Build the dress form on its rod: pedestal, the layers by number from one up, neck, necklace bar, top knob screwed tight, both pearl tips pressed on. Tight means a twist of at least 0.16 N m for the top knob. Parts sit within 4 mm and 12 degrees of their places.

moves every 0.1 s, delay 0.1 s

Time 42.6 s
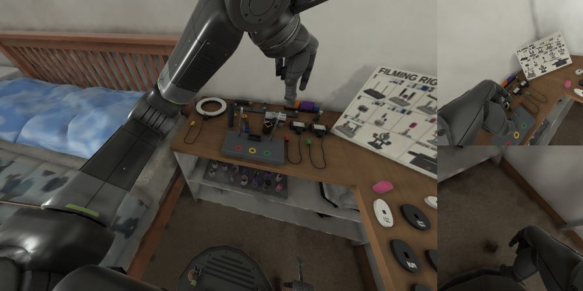C549 R581750235463593507591538481028t515518624i515576625m506544574r491540566l479539560e552631200 L541541323528596496438515423029t515483625i515423625m506457575r490460566l479461560e461554322 E515542

R500521499e499523499 L499521500e507525508
R499520498e498523498 L499521500e507525508
R499519499500500500500e498522498 L500520500e507523509
R499521499e499523499 L500521500e507524509
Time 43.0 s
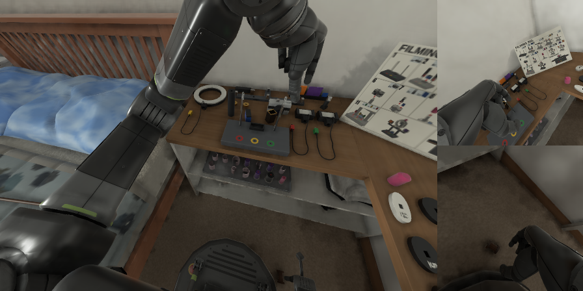C552 R579748228463593507591538481028t515518624i515576625m506544574r491540566l479539560e549627193 L539538316528596496439514422029t515483625i515423625m506457575r490460566l479461560e461551318 E515541

R500522499e500524498 L500522500e508525510
R500522499500500500500e502524497 L499523500e508526510
R500521499e503523495 L499522500e508525510
R500521500e504523496 L499521500e509525510
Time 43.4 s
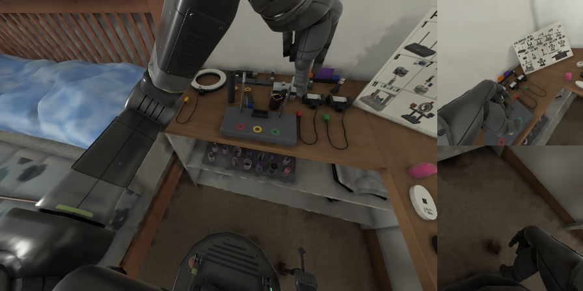C556 R578744220463593506591538481028t515518624i515576625m506544574r491540566l479539560e548624184 L537535309528596496439514422029t515483625i515423625m506457575r490460566l479461560e462549314 E515541

R500521499e504523496 L499521499e510524510
R499521499e504523496 L499522499e509524510
R500521499e505523496 L499521499e508522511
R500521500500500500500e506523496 L499521499e507521512
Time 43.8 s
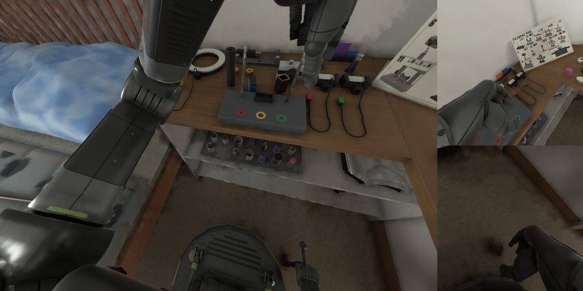C559 R576740214463593506591538482028t515518624i515576625m506544574r491540566l479539560e548622176 L535531303528596496439514422029t515483625i515423625m506457575r490460566l479461560e463547312 E515541

R500521501e507523495 L499520499e506519512
R499521501e507523495 L500520499e503517513
R501521501e508523496 L499521499e501515513
R501521501e509523496 L499520499e500514513
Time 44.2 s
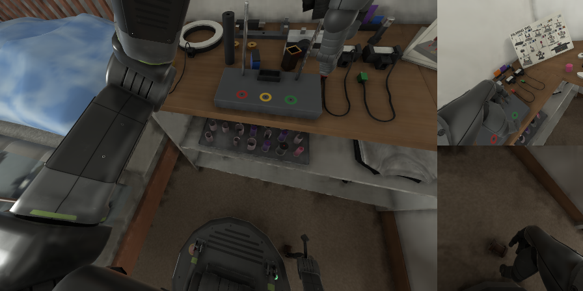C564 R574734205462593505591538482028t515518624i515576625m506544574r491540566l479539560e549614165 L532524293528596496440514421029t515483625i515423625m506457575r490460566l479461560e461538306 E515541

R500521502e511523496 L498519498e500513513
R500518503501500500500e513521494 L499516497e501511512
R501514503e514519491 L498512496e503509510
R501509504501500500500e516514492 L498506496501500500500e504505507
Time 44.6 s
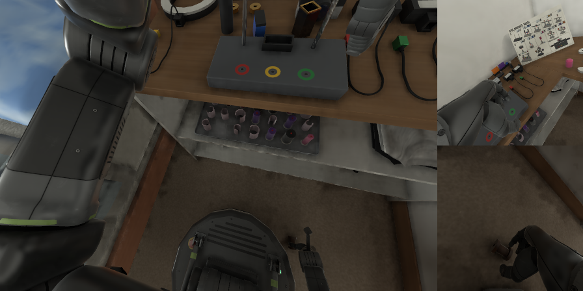C568 R573726199462593506591538484028t515518624i515576625m506544574r491540566l479539560e553609155 L530516285528596497441514421029t515483625i515423625m506457575r490460566l479461560e459528303 E515541

R500503504501500500500e515506496 L499500496e502500503
Re510501499
hold
L499502501500500500500
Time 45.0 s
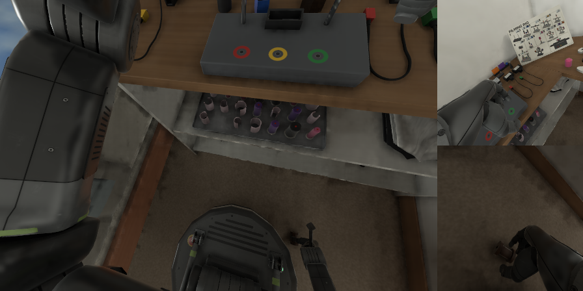C569 R572722198462592506591538484028t515518624i515576625m506544574r491540566l479539560e557606152 L529512282528596498441515421029t515483625i515423625m506457575r490460566l479461560e459523301 E515542

hold
hold
R502502499497499500500
R503504500493497501500
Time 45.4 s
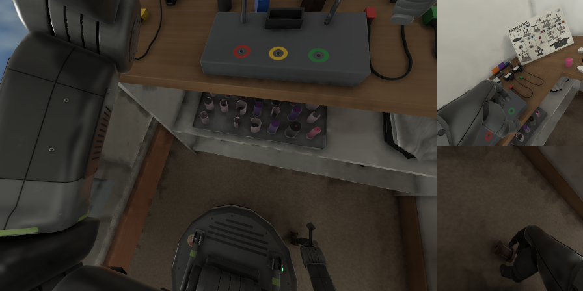C569 R573723198462592505591538484028t515518624i515576625m506544574r491540566l479539560e557606152 L529512282528596498441516421029t515483625i515423625m506457575r490460566l479461560e459523301 E515542

R504506501488495502500
R504508500484493502500
R505508500483492502500
R505508500483492502500
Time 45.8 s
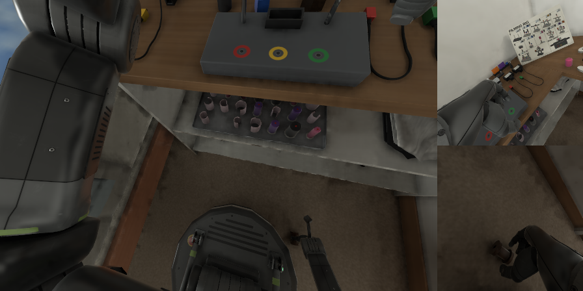C569 R575726197460590481592537485028t515518624i515576625m506544574r491540566l479539560e561610160 L529512282528596498441515421029t515483625i515423625m506457575r490460566l479461560e459523301 E515542

R505509501483493502500
R505510501484494502500
R502511501486495501500
R500511501490496501500
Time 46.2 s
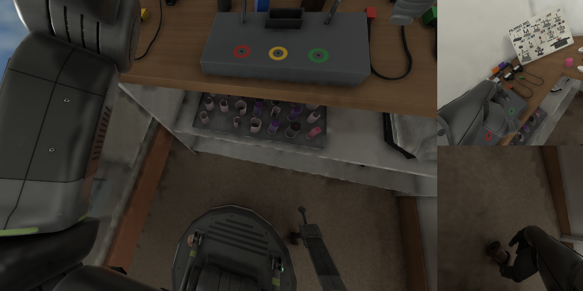C569 R576730196460584462592536485028t515518624i515576625m506544574r491540566l479539560e563615174 L529512282528596498441515421029t515483625i515423625m506457575r490460566l479461560e459523301 E515542

R498511501494497500500
R498509501
R497509501
R496508501
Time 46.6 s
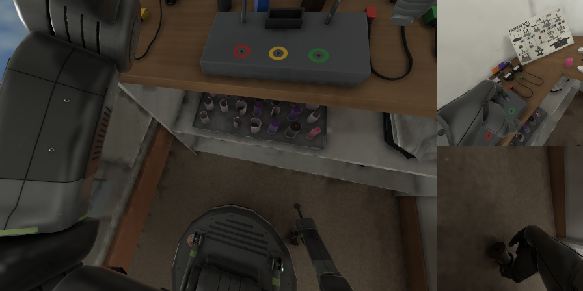C569 R575734197461581457592536485028t515518624i515576625m506544574r491540566l479539560e562617182 L529512282528596498441515421029t515483625i515423625m506457575r490460566l479461560e459523301 E515542

R496509500
R496508500
R498505499
R499501500
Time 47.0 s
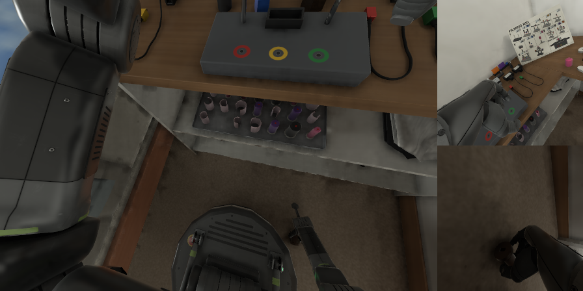C569 R574738197461581457592536485028t515518624i515576625m506544574r491540566l479539560e561618186 L529512282528596498441515421029t515483625i515423625m506457575r490460566l479461560e459523301 E515542

hold
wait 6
R499499499
hold
hold
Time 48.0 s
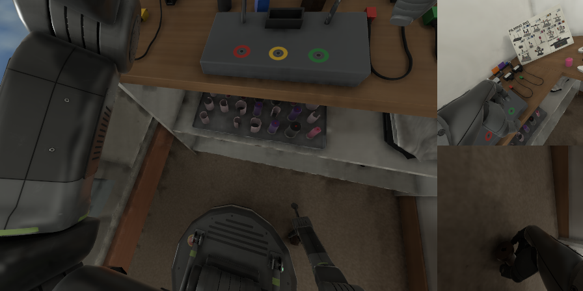C569 R574738197461581457592536485028t515518624i515576625m506544574r491540566l479539560e561618186 L529512282528596498441515421029t515483625i515423625m506457575r490460566l479461560e459523301 E515542

hold
R500498499t500503500i500497500
Rt500505500i500495500
Rt500505500
Rt500504500i500495500
Rt500504500i500495500
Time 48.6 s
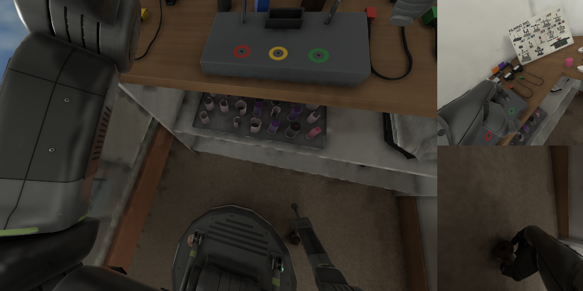C569 R574737196461581457592536485020t515523624i515571625m506544574r491540566l479539560e561618186 L529512282528596498441515421029t515483625i515423625m506457575r490460566l479461560e459523301 E515542

Rt500504500i500495500
Rt500504500i500495500
Rt500504500i500495500
Rt499500500i500499500
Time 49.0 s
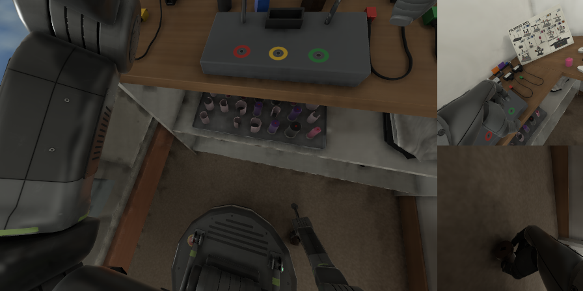C569 R574737196461581457592536485015t515526625i515567626m506544574r491540566l479539560e561618186 L529512282528596498441515421029t515483625i515423625m506457575r490460566l479461560e459523301 E515542

Rt500508498i501492498m500500499r499500499l500500499
Rt501517495i502484495m500500497r500500497l501500497
Rt502523492i503478492r500500497
Rt502522493m500500497r500500497l501501497
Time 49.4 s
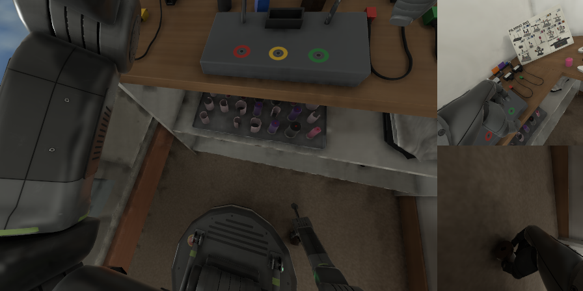C569 R574737196461581457592536485012t515528624i515565625m506544572r490540564l479539558e561618186 L529512282528596498441515421029t515483625i515423625m506457575r490460566l479461560e459523301 E515542

Rt502522493i504477492m500500497r500500497l501500498
R500499500m500500497r500500497l500500498
Rm500500497r500500497l500500498
R500498500
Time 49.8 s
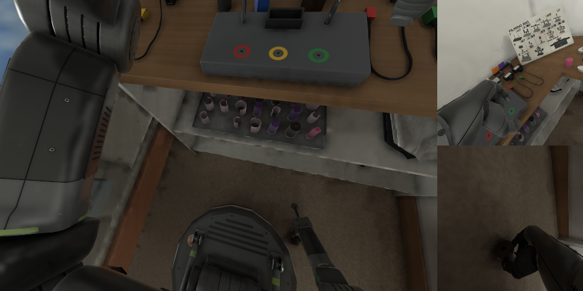C569 R574737196461581457592536485012t515528624i515565625m506544568r490540561l479540555e561618186 L529512282528596498441515421029t515483625i515423625m506457575r490460566l479461560e459523301 E515542

R499492500i504478492m500500497r500501497l500501498
R500485500
R500477500m500500497l500501498
R500471500r499501499
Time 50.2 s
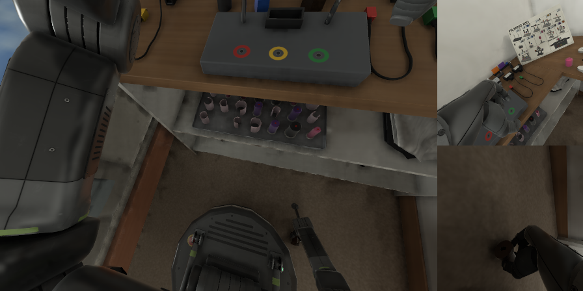C569 R574734197461582457592536485012t515528624i516565625m506544565r491541558l479541553e561617179 L529512282528596498441515421029t515483625i515423625m506457575r490460566l479461560e459523301 E515542

R500470499e507491471
R500474499m500501499r499501499l500501499e507492478
R501484499
hold
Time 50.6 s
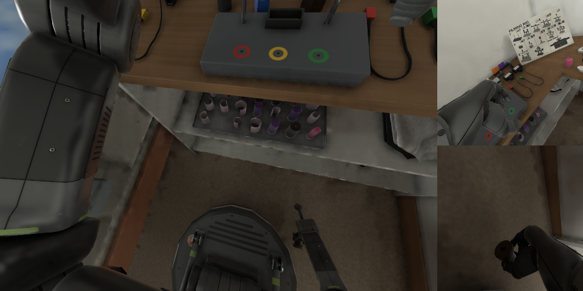C569 R574724197462582457592535485012t515528624i517565625m506545563r490541557l478542551e563614170 L529512282528596498441515421029t515483625i515423625m506457575r490460566l479461560e459523301 E515542

Rt503522493r500502499
hold
hold
hold
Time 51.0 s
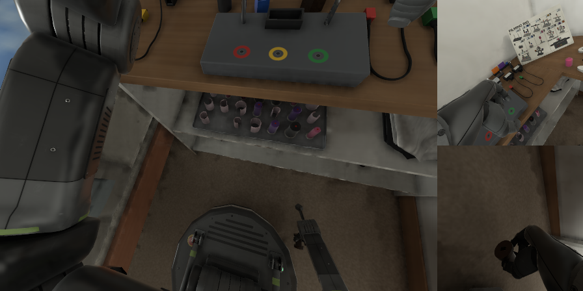C569 R574723197461581457592536485012t515528624i517565625m506545563r490543556l478542551e563614170 L529512282528596498441515421029t515483625i515423625m506457575r490460566l479461560e459523301 E515542

hold
R499495500504501500500
R498491500508503499500
R497487498512505498500
R497484499514506497500
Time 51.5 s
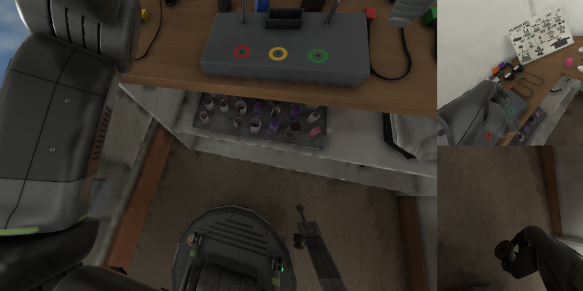C569 R573721197461585466592536485012t515528624i517565625m506545563r490543556l478542551e563612164 L529512282528596498441515421029t515483625i515423625m506457575r490460566l479461560e459523301 E515542

R497483499515506497500
R497483501515505497500
R497487500512504498500
R498491500508503498500
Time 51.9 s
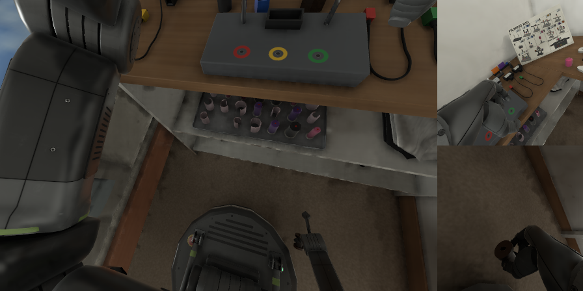C569 R572715198462591484592536485012t515528624i517565625m506545563r490543556l478542551e560606152 L529512282528596498441515421029t515483625i515423625m506457575r490460566l479461560e459523301 E515542

R499495500504502499500
hold
R499499500501500500500t504522493
hold
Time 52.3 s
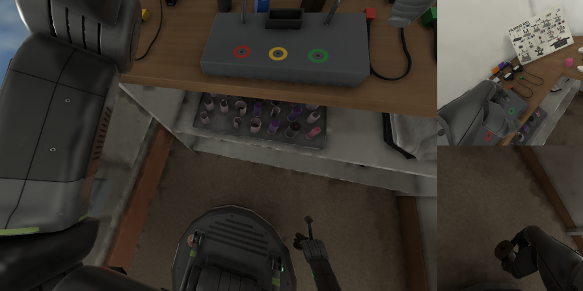C569 R572714198463592489592535485012t516528624i517565625m506545563r490543556l478542551e560605151 L529512282528596498441515421029t515483625i515423625m506457575r490460566l479461560e459523301 E515542

R500499499
hold
hold
R500498500
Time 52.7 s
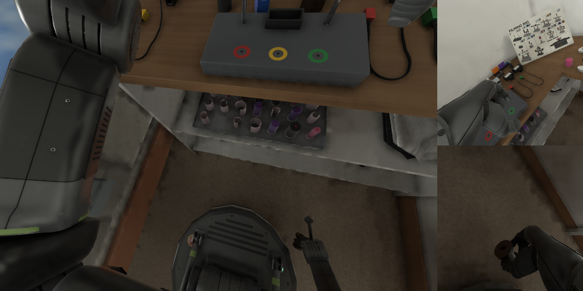C569 R572714198463592490592535485012t517528624i517565625m506545563r490543556l478542551e560605150 L529512282528596498441515421029t515483625i515423625m506457575r490460566l479461560e459523301 E515542

R500494503e491497501 L498493497e498495498
R501486505501500500500e480491503 L498483496501500500500e496486494
R501477505e473483504 L498473495502500499500e494477490
R501471502501500499500e472478503 L498469496e493474488
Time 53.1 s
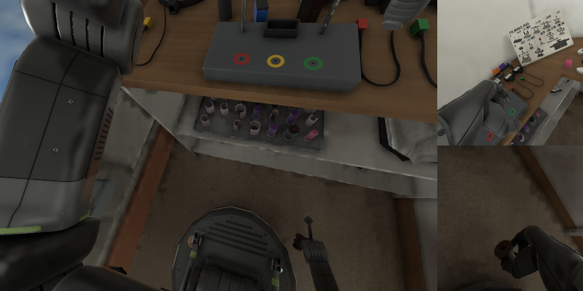C567 R573716203463592491592536485012t517528624i517565625m506545563r490543556l478542551e554609154 L530513285529596499441517421029t515483625i515423625m506457575r490460566l479461560e459525303 E515542

R500470501e474477503 L498469498e493474488
R499473500e480477504 L499473500e492476489
R499476499e484478505 L499477500e492479489
R499477499e486478505 L499478501e492480490
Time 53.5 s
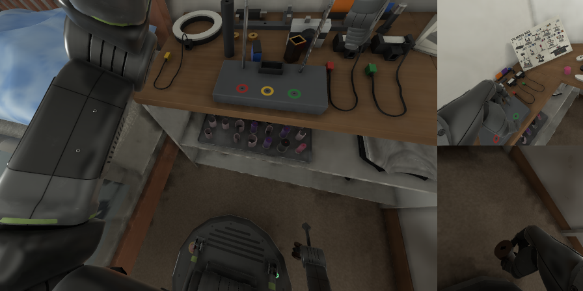C562 R575722212463593492592535485012t517528624i517565625m506545563r490543556l478542551e547616165 L532518293529596499440517422029t515483625i515423625m506457575r490460566l479461560e459531308 E515541

R499478498e487478505 L499479501e493481490
R499478498e487478506 L500480501500500500500e494482490
R499479497499500500500e486478508 L500481501e494484490
R499484496e488479511 L500486502499500500500e494488490
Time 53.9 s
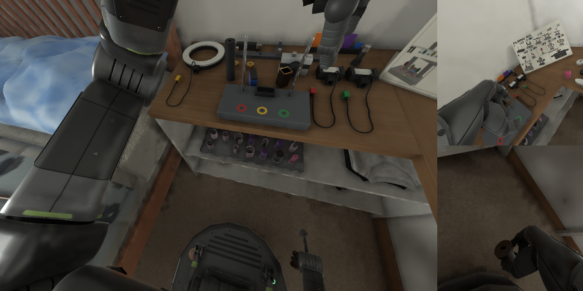C558 R576727219463593492592535484012t517528624i517565625m506545563r490543556l478542551e543621175 L535525302528596498439517422029t515483625i515423625m506457575r490460566l479461560e460538313 E515541

R499491495499500500500e489485512 L500494503e495495493
R499497496499500500500e492493509 L500500503499500500500e498501496
hold
L500498500500500500500
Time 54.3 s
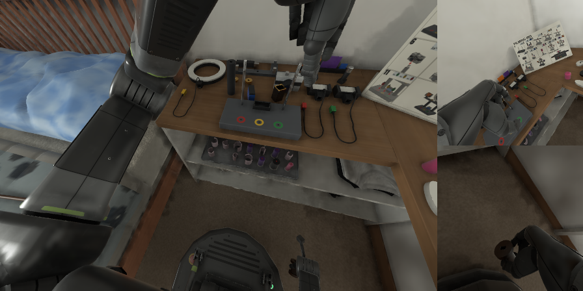C556 R577732221463592491592535483012t517528624i517565625m506545563r490543556l478542551e541624182 L537531307528596497439515422029t515483625i515423625m506457575r490460566l479461560e459544315 E515541

hold
L499497497
R500498500
R500495502e505497497 L499494498
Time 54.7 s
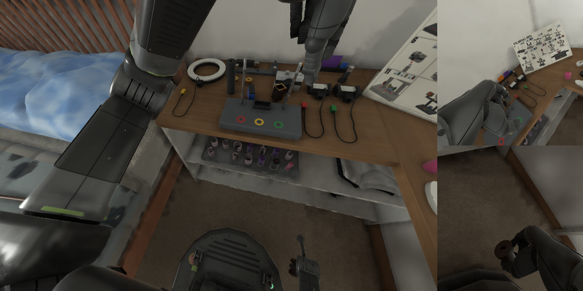C556 R577732221463592491592535483012t517528624i517565625m506545563r490543556l478542551e540624182 L537530306528596497439515422029t515483625i515423625m506457575r490460566l479461560e460543315 E515542

R500490503e510492495 L499488498e499491496
R501484503501500500500e514485494 L498482497501500500500e498485493
R501479501e514479494 L498478497e496481491
R501475500e514476493 L499474497e496477490
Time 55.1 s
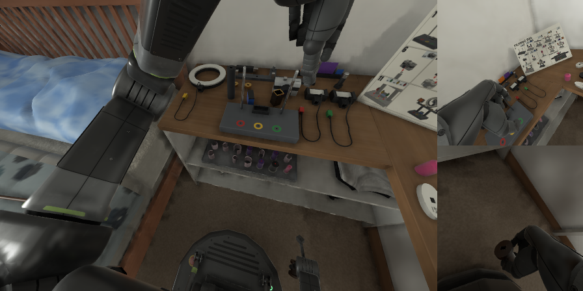C554 R578733226463593492592535483012t517528624i517565625m506545563r490543556l478542551e546625183 L537531310528596498439516423029t515483625i515423625m506457575r490460566l479461560e460544316 E515542

R500471500e513475491 L499471498e497474490
R500472500e511476492 L499473499e497475490
R500475501501500500500e509477495 L499475500e496477491
R500477501t501522493e509477497 L499477500e496478491
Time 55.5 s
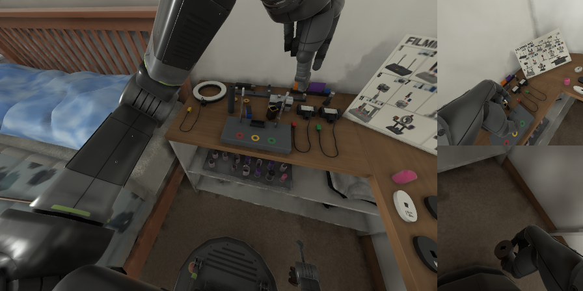C551 R580734233463593492592535483012t517528624i517565625m506545563r490543556l478542551e552628187 L539532316528596497438516423029t515483625i515423625m506457575r490460566l479461560e461546320 E515542

R499477500500500500500e509477498 L499477500e496478491
R500476499e508476498 L499476500e496478491
R499477499e507476499 L499477500e496478491
R500477499e508476499 L499478500e496478492
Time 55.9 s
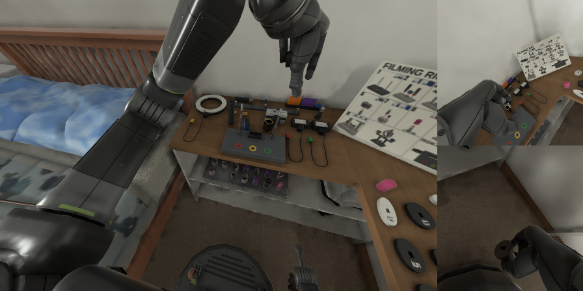C548 R582737239463593492592535482012t516528624i517565625m506545563r490543556l478542551e556630193 L541534322528596497438516423029t515483625i515423625m506457575r490460566l479461560e462549323 E515541

R500476500e508476498 L499477500e497478492
R500477499e507476499 L500477500e497478492
R500477499e507476500 L500477500e498478493
R500477499e507476500 L499477500e498478493
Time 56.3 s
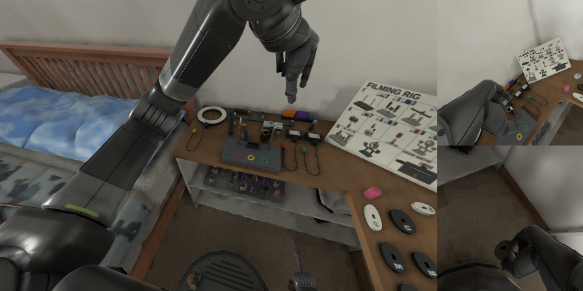C545 R583739245463593492592535482012t516528624i517565625m506545563r490543556l478542551e561632198 L543537328528596497438516423029t515483625i515423625m506457575r490460566l479461560e462552326 E515542

R499476499e508476499 L499477501e498478493
R499477499e507476500 L499478501e498479494
R500476499499500500500e508476500 L500477501e499478494
R500476500e508476500 L499476501e499478495
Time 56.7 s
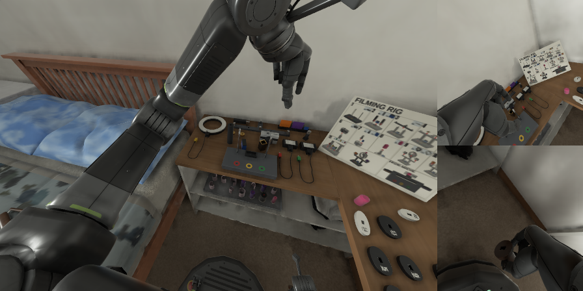C543 R584741248463593492592535482012t516528624i517565625m506545563r490543556l478542551e565632202 L544538332528596497438516423029t515483625i515423625m506457575r490460566l479461560e463552327 E515541

R499476499e506476499 L499477501e500479495
R500477499e503477500 L499478501e499480495
R499478499e501477500 L500479500e500480496
R499479499e500478502 L499480501e500481496
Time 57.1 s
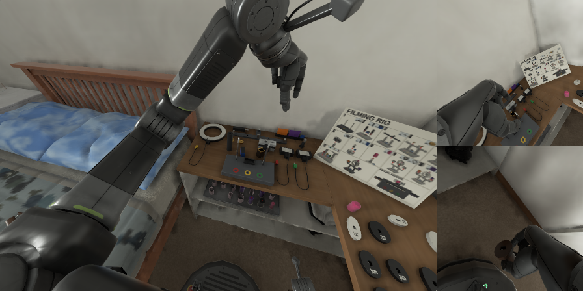C542 R585741251463593492592535482012t516528624i517565625m506545563r490543556l478542551e567632205 L545539336528596497438516423029t515483625i515423625m506457575r490460566l479461560e464554328 E515541

R499481499e499478504 L499483501499500500500e500483496
R499486500e499481506 L499487501e499487497
R499492500e500489505 L500493501e501494498
hold
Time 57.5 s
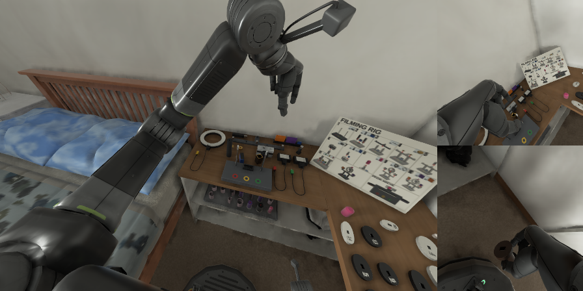C541 R585744253463592492592535482012t516528624i517565625m506545563r490543556l478542551e567633209 L546542338528596496438515423029t515483625i515423625m506457575r490460566l479461560e464556329 E515541

R500498500
hold
hold
hold
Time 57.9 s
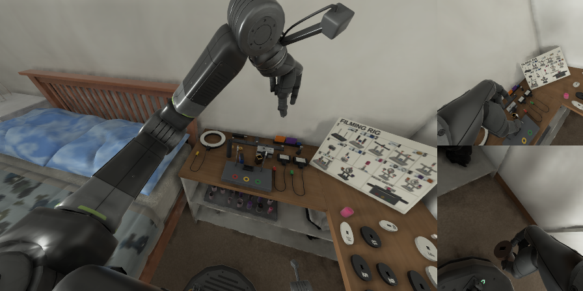C541 R585744252463592492592535482012t516528624i517565625m506545563r490543556l478542551e567633208 L546542338528596496438515423029t515483625i515423625m506457575r490460566l479461560e465557329 E515542

hold
R499497503
R496494512502498500500
R492489526505495499500
R487483540509491499500
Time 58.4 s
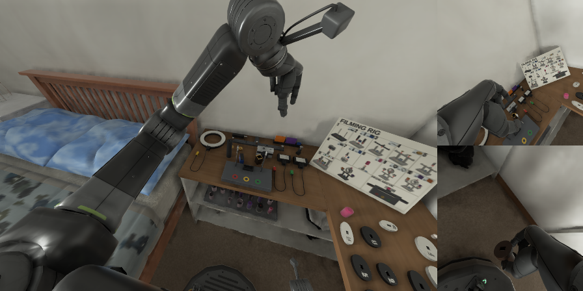C541 R584742257463593493592535485012t516528624i517565625m506545563r490543556l478542551e567633209 L546542338528596496438515423029t515483625i515423625m506457575r490460566l479461560e465556329 E515542

R481477550512489499500
R475470557515486499500e498500500
R469462562518482500500e498500497
R463453563521479501500
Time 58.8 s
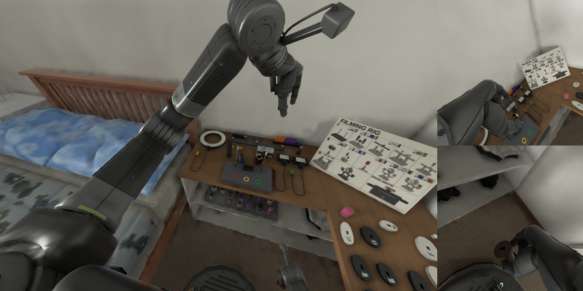C541 R575731279465593505593535510012t516528624i517565625m506545563r490543556l478542551e566633209 L546542338528596496438515423029t515483625i515423625m506457575r490460566l479461560e465556329 E515541

R456445562524476504500
R449435559526473507500e502498490
R441425554528470510500e506497490
R438419544527469513500e512497492
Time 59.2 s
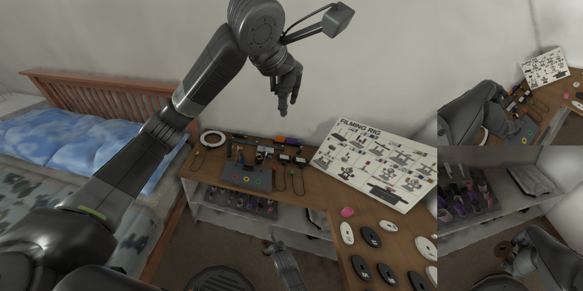C541 R555706304453586521579531554012t516528624i517565625m506545563r490543556l478542551e566633205 L546542338528596496438515423029t515483625i515423625m506457575r490460566l479461560e465556329 E515542

R441421532524470514500e518497497
R446426520520473515500e521497501
R451431511517476515500e522496505
R455435504514479515500e522496507
